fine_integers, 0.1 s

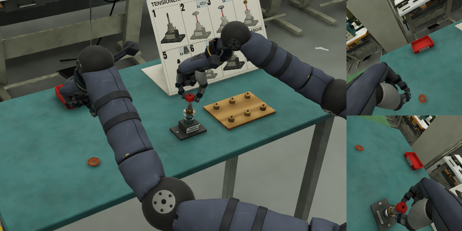R 701 -1 119, 0 0 -100, 91 42 0, 11, tips 16 28 124, 15 65 126, 7 44 64, -10 41 58, -22 41 52. L 736 290 183, 1 -18 -98, -100 0 -1, 0, tips 15 -40 124, 18 -51 125, 7 -44 68, -10 -41 61, -22 -40 55. Base. Camera -95 804 852, 60 -56 -58, -67 -74 3
70104,-117,11885,-16887,-26489,21,1116,1553,2819,12433,1542,6473,12581,686,4397,6410,-957,4149,5766,-2178,4148,5206,73569,29048,18272,21359,-21291,1955,0,1485,-3952,12363,1755,-5123,12545,652,-4378,6847,-1003,-4106,6101,-2177,-3985,5499,0,0,0

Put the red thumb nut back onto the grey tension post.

70125,-106,11763,-16888,-26486,25,0,1593,3410,12238,1582,5875,12365,680,4399,6402,-969,4093,5845,-2151,4151,5194,73565,29035,18278,21361,-21293,1952,33,1489,-4185,12277,1780,-4752,12429,651,-4379,6837,-1011,-4120,6169,-2146,-3988,5483,0,1,0
